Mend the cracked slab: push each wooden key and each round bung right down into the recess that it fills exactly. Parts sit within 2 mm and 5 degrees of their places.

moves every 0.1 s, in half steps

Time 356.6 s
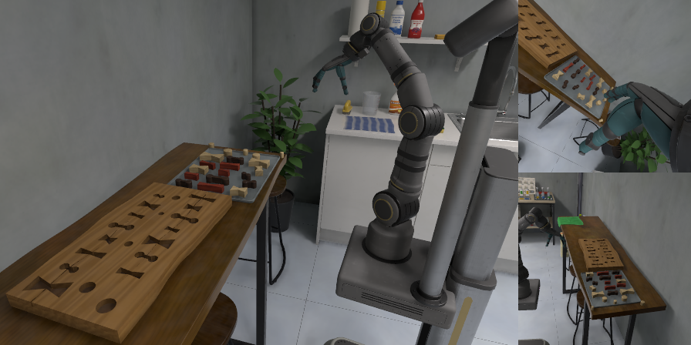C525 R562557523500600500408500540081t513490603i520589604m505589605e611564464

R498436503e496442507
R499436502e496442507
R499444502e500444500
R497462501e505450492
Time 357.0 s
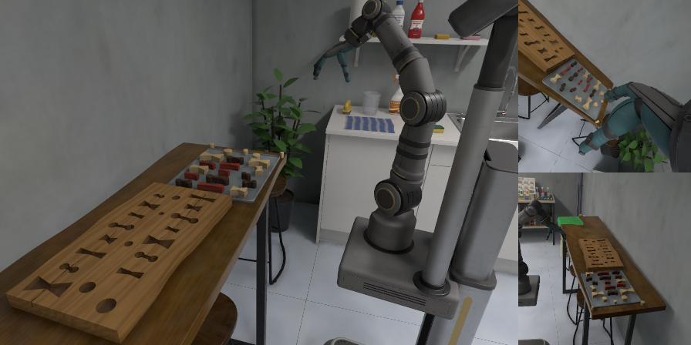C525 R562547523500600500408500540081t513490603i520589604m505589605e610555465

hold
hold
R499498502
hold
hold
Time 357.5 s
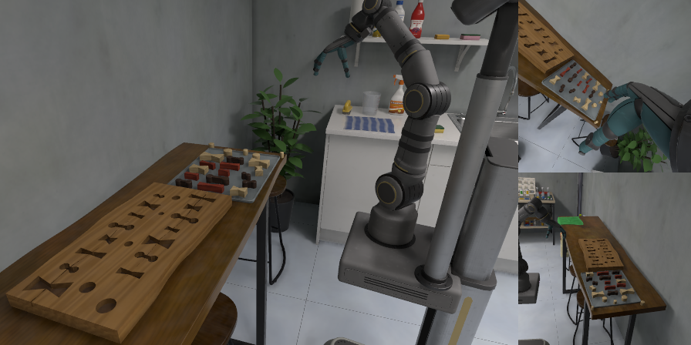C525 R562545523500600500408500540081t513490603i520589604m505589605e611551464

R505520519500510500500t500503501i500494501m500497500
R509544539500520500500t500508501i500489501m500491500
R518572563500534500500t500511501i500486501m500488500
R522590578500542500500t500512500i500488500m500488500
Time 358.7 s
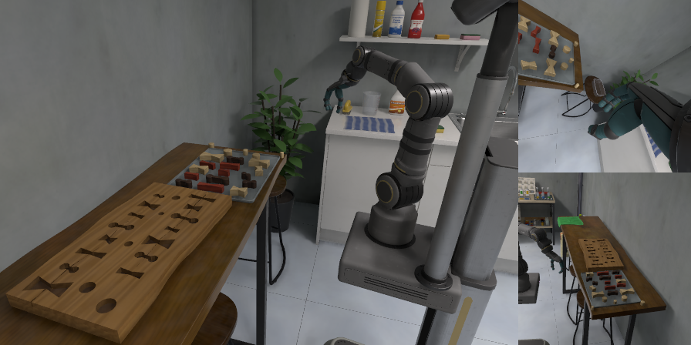C525 R573583555500600500451500587034t513515604i520562605m505563605e611551461

R533594591500554500500t500502500i500499500m500499500
R533592591500552500500t500498501i500503501m500501501
R533590591500552500500i501505501
R530588592503552499500
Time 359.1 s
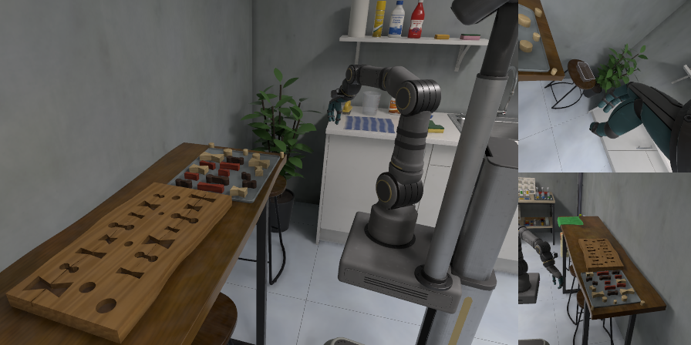C525 R577596568500600499474501597029t513519604i520560605m505561605e607550470

R530586592503552499500
R528584591503552499500
R528580591503554499500
R527574590503554499500
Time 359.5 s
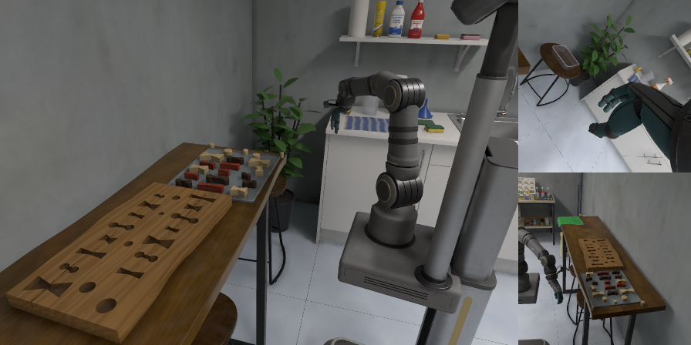C525 R583611584500600500506500600032t513517605i520562605m505562605e603552483

R527568590503554499500
R526564587501552498500
R524556579501546498500
R519546564501536498500
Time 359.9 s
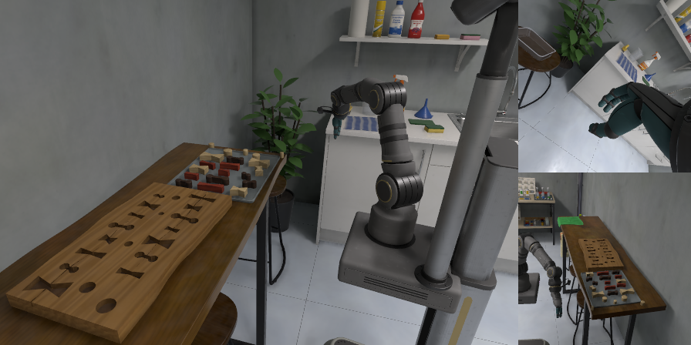C525 R587622598500600499534501594032t513517605i520562605m505562605e598558497

R512530541503524499500
hold
hold
hold
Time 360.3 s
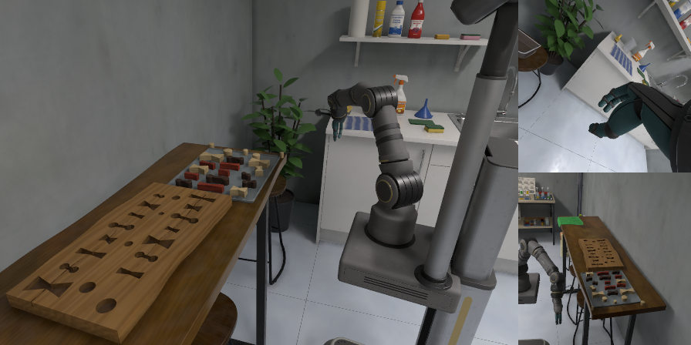C525 R589626603500600500543500590032t513517605i520562605m505562605e595562503

R499500502
hold
hold
B504505502
B512513505
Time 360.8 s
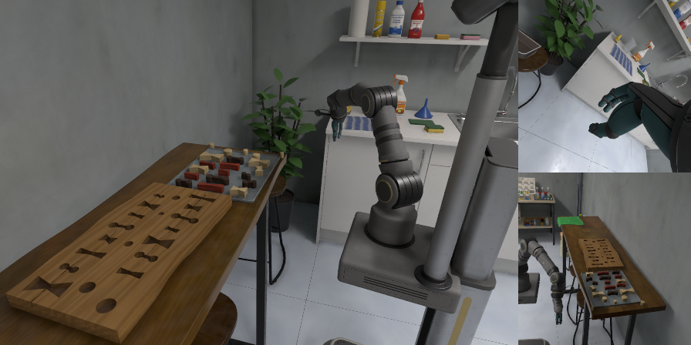C525 R588626603500600500543500590032t513517605i520562605m505562605e594562502

B520521508
B527529511
B533537513
B538543515
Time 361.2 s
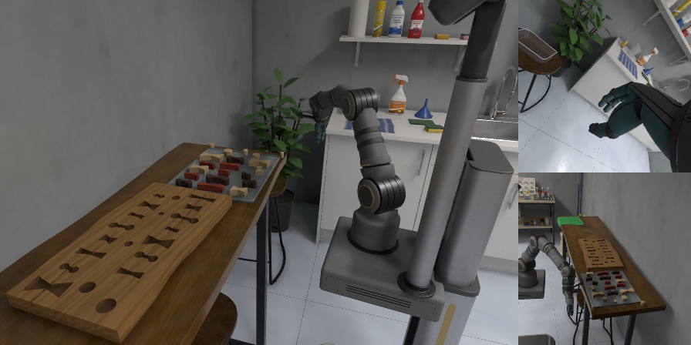C525 R566626594500600500540500592032t513517605i520562605m505562605e578562495

B542546517
B544548518
B544549518
B542547517
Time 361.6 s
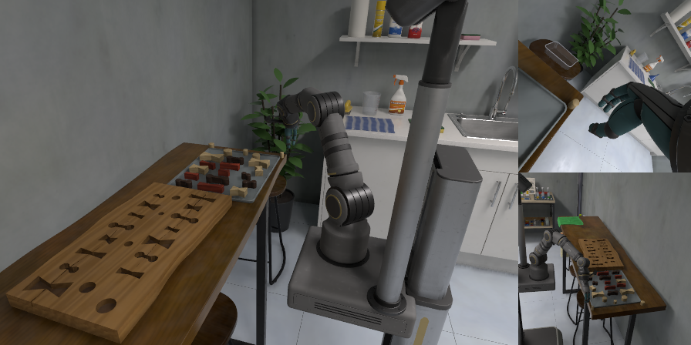C525 R533626578500600500535499594032t513517605i520562605m505562605e552562481

B539543516
B535538514
B529532512
B522524509
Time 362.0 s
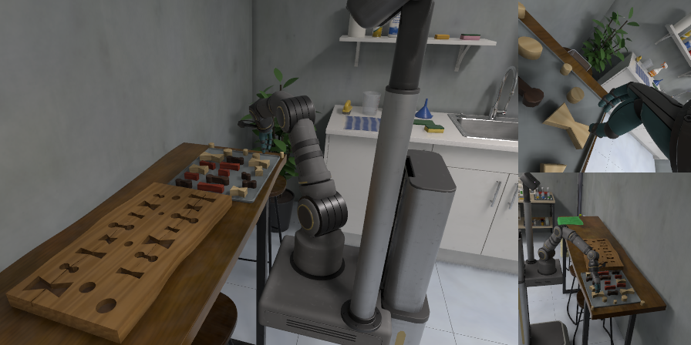C525 R509626566501600501531499595032t513517605i520562605m505562605e531562468

B514515505
hold
hold
hold
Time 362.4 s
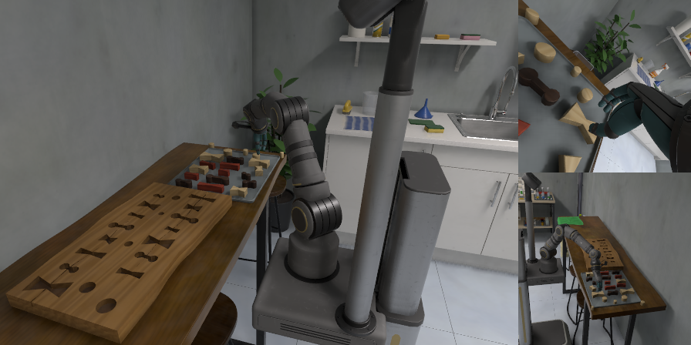C525 R506626564500600501531499595032t513517605i520562605m505562605e526562465

hold
hold
hold
hold
R494524501
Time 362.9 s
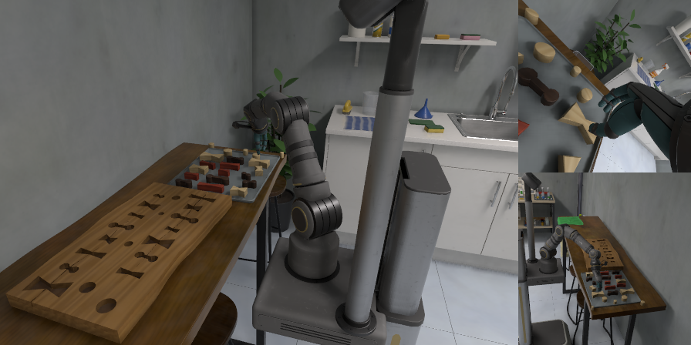C525 R506626564500600501531499595032t513517605i520562605m505562605e526562465

R492546502500498500500
R492546502
hold
hold
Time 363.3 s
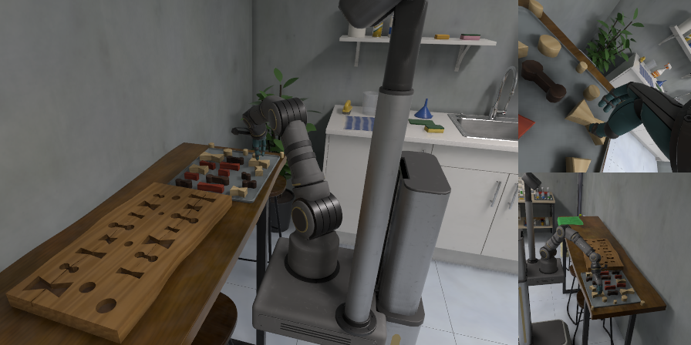C525 R505632564500600500530500595032t513517605i520562605m505562605e525563466

hold
hold
R498520499t500504500i500497500m500497500
R499538497t500510500i500491500m500492500
R501540498t500508500i500492500
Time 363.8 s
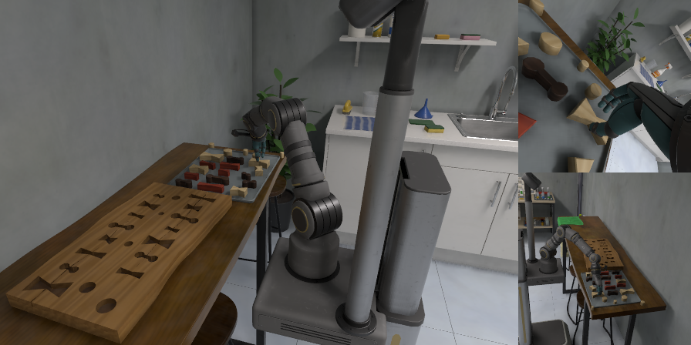C525 R505634564500600501530499595026t513520605i520559605m505559605e524563467

R501528498t500506498i499497499m500497499
R500514500t500501500i500498500m500498500
Rt500502500i500497500m500497500
R500502500t500505499i500496499m500497499
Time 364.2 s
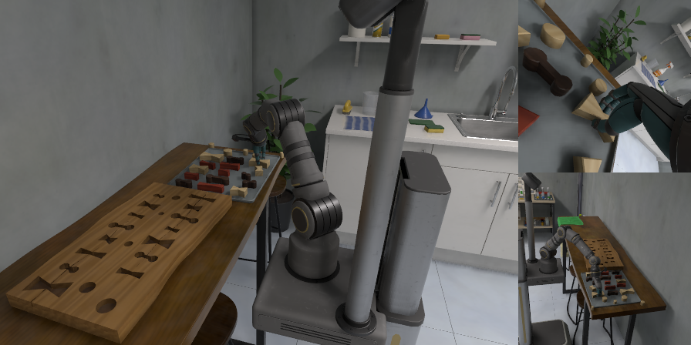C525 R505638564500600500530499595016t513525604i520554605m505554605e524564468

Rt500501500i500498500m500498500
Rt500502500
Rt501507498i499496499m500496499
R500496500t501514496i499493498m500493498
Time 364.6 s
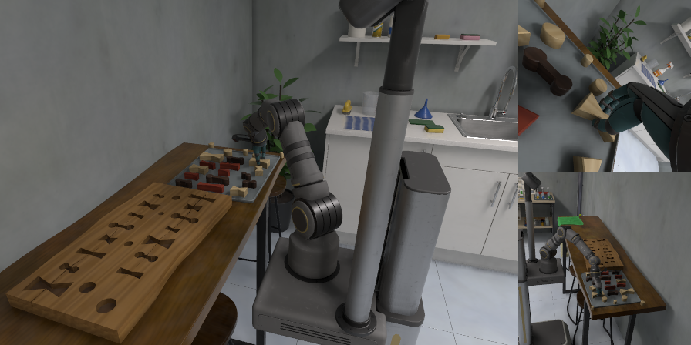C525 R506638564500600501530499595013t513527604i520552605m505553605e524564467

R498482499t501515495i499492498m500493497
R497460498t501515495i499492498m499493497
R491432485m499492497
R483412463
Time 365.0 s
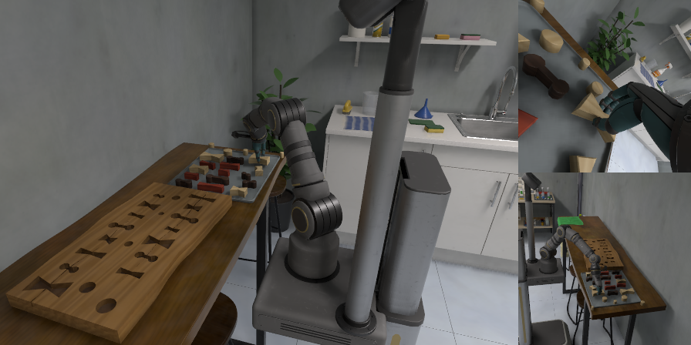C525 R505633563500600501530499595011t513528604i520551605m505551605e524563466

R468420431
R455442402499498502500
R445470381499498502500
R441488371
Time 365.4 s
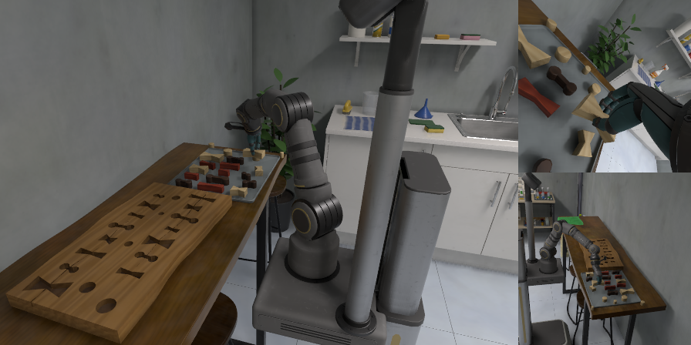C525 R500623553500600501530499596011t513528604i520551605m505551605e527556455

R438498365499498502500
R436500364
R436498364499498502500
R436498364499498502500
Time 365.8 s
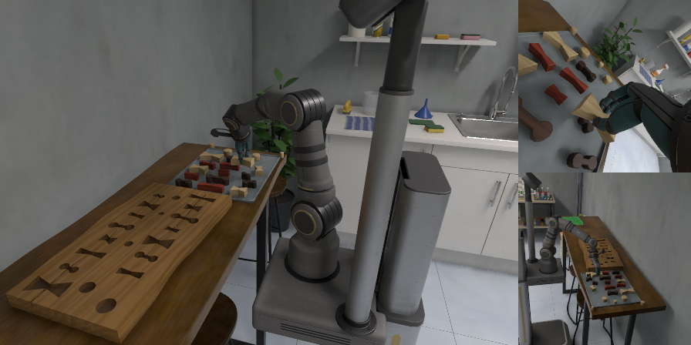C525 R490622532498600501529499596011t513528604i520551605m505551605e532552443

R437500362499498502500
R436502364499498502500
R438500365499498502500
R439500368499498502500
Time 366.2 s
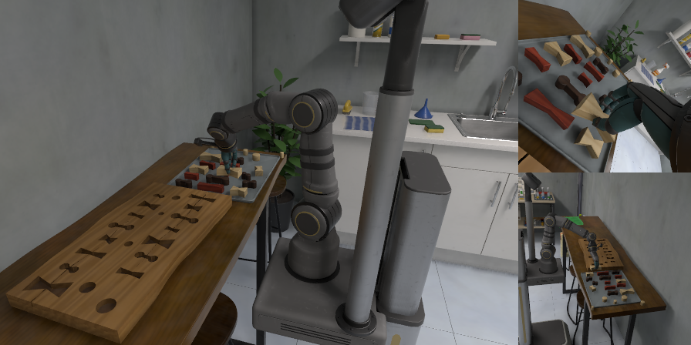C525 R479622507497600501527499596011t513528604i520551605m505551605e537551437

R439500368
R439502368501498503500
R439504368
R439502368
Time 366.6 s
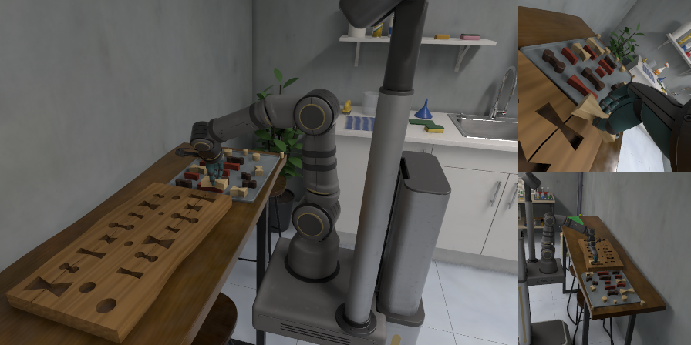C525 R470622486496600502526499596011t513528604i520551605m505551605e538551434

R438500369499498502500
R439500368
R441498367499498502500
R444498366499498502500
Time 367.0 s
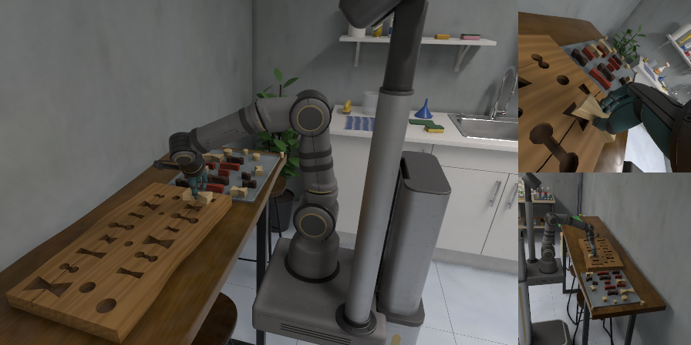C525 R460622465495600502526499597011t513528604i520551605m505551605e533551433

R443498368
R442498370499498502500
R440502369499498502500
R441508371501496503500
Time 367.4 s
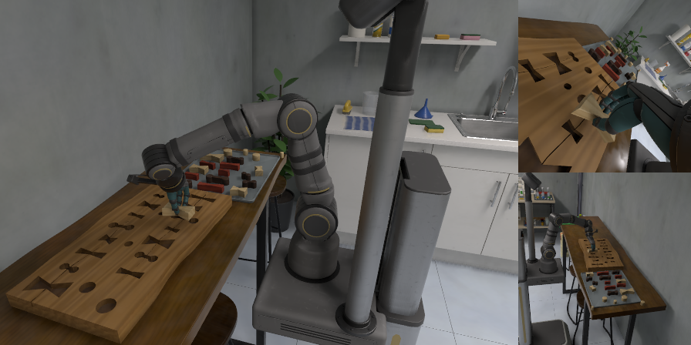C525 R451622444494600502525499597011t513528604i520551605m505551605e524553432

R449516388e429526489
R461522415499498502500e441526492
R478518449
R490512475
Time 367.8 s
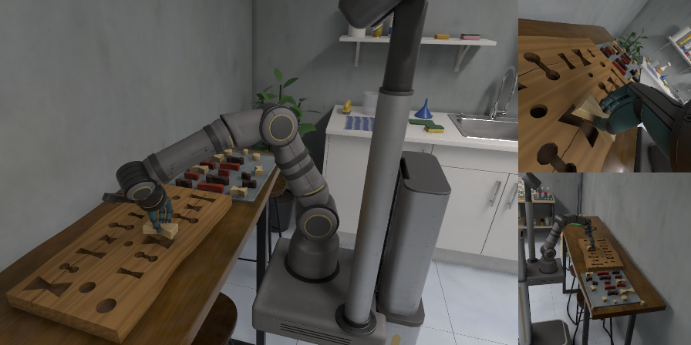C525 R444625428493600503524499597011t513528604i520551605m505551605e514557430

R496504491499500502500
hold
hold
hold
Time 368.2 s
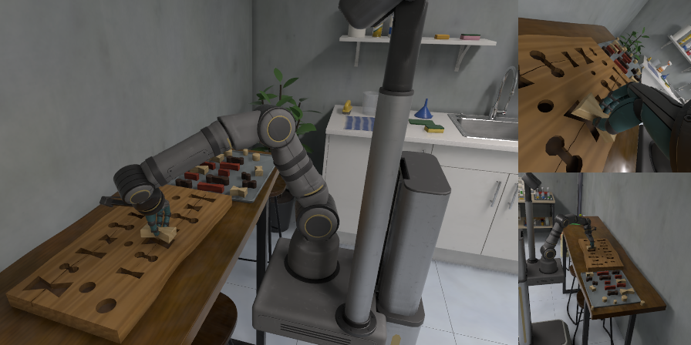C525 R443625427492600502524500597011t513528604i520551605m505551605e513558430

hold
hold
R500498504
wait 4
R495514504
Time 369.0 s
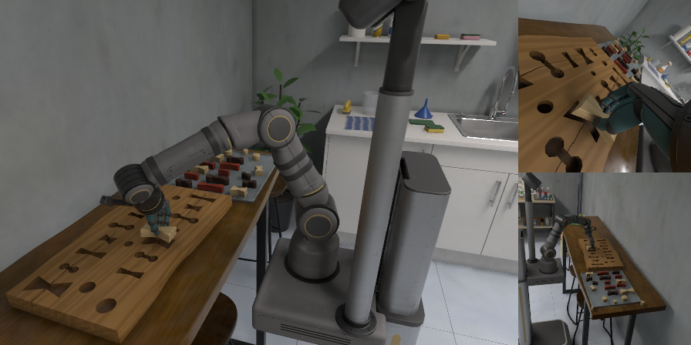C525 R443625427492600502524500597011t513528604i520551605m505551605e513558430

R492528505
R492532505503502499500
R495526504
R499514502501500498500
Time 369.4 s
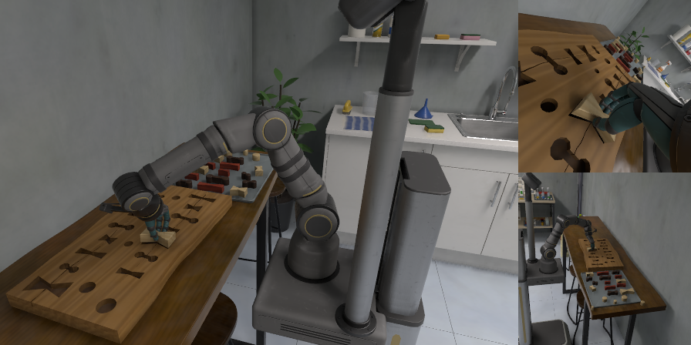C525 R442630428493600503524499597011t513528604i520551605m505551605e511559430

R501508503499500497500
R499508502496500491500
R498510503495500485500
hold
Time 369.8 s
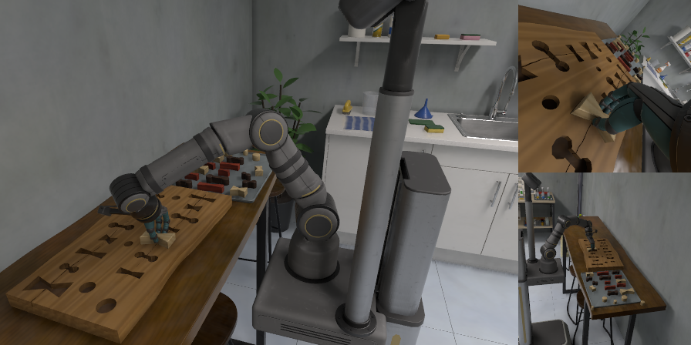C525 R442631428498600502524499597010t513528604i520550605m505551605e509560430

R500504504498500492500
hold
hold
hold
R501502503t501512496i499495498m500495497
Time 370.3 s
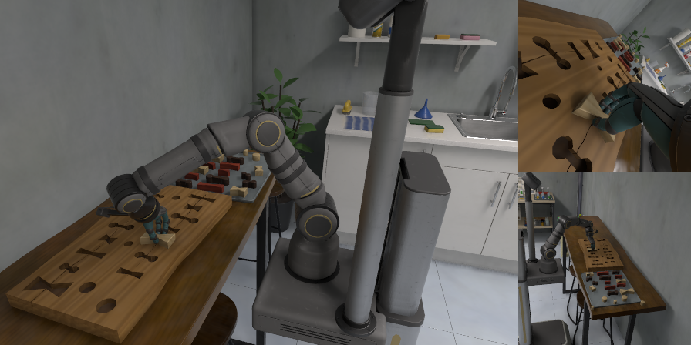C525 R442632428500600501524499597010t513528604i520550605m505551605e508561430

R499504502t500504499i500498499m500498499
Rt500499500i500501500m500501500
R499498502t500499500i500502500
R500484504t500498500i500502500m500502500
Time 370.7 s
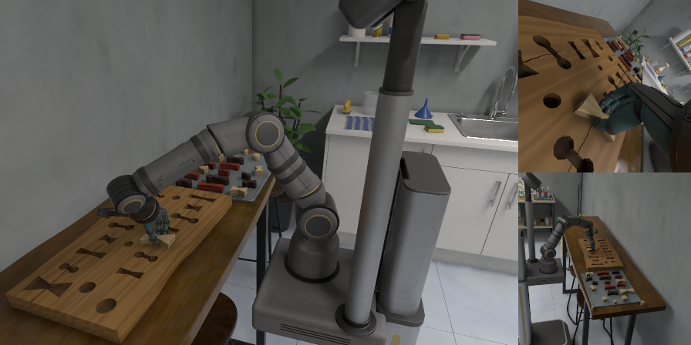C525 R442632428500600501524499597013t513526604i520551605m505552605e508561430

R500472507497500501500t500498500i500503500m500503500
R504476524t500495500i500506500m500506500
R508488536t500495500i500506500m500506500
R509504534i500505500
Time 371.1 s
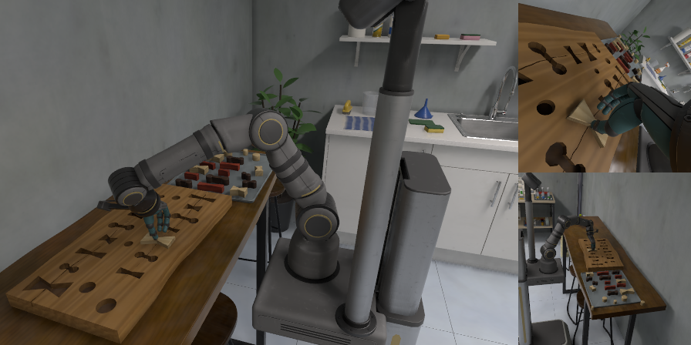C525 R442629430500600500524500597023t513522605i520557605m505557605e510560431

R505512522
R503512511
R500510504t500499500
hold
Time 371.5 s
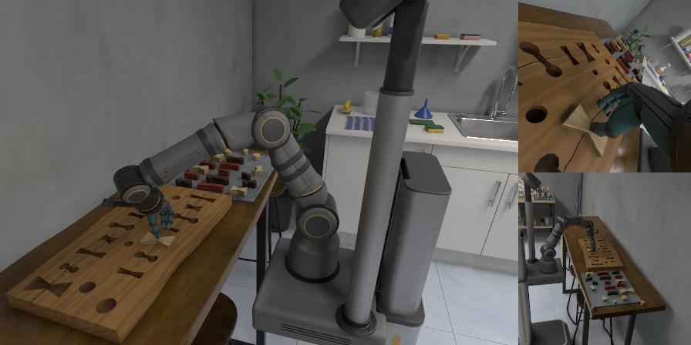C525 R443630433500600500524500597028t513519604i520559605m505559605e511559432

hold
R501488510t500501500
R506468525t501506499i500498499m500498499
R514460558t501512498i500495499m500495499
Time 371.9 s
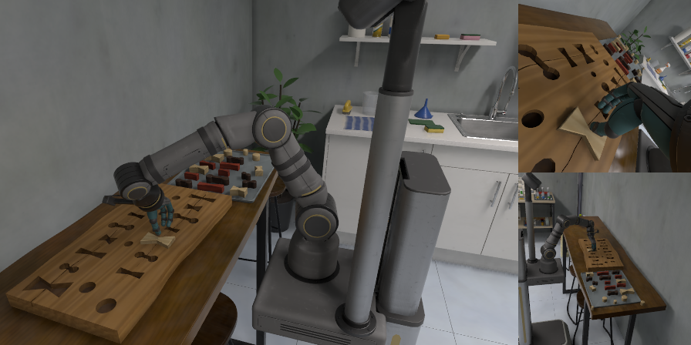C525 R443627435500600500524500597024t513521604i520558605m505558605e512558432

R526464591t501516496i499493499m500493498
R531480616t500497501i500501501m500501501
R534490627t499492502
R534494632
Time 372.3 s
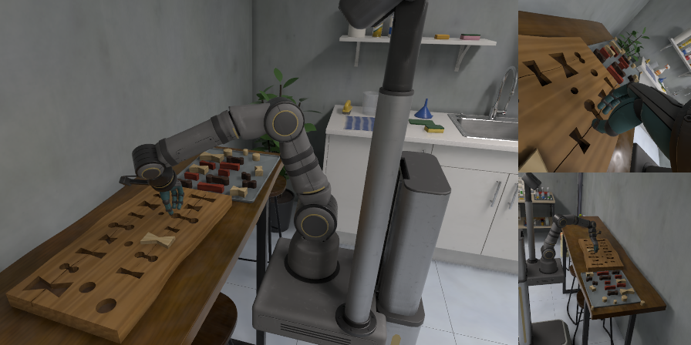C525 R448624452500600500524500597022t513523604i520557605m505557605e519555434

R535496633
R536498635
R537500634
R535502633
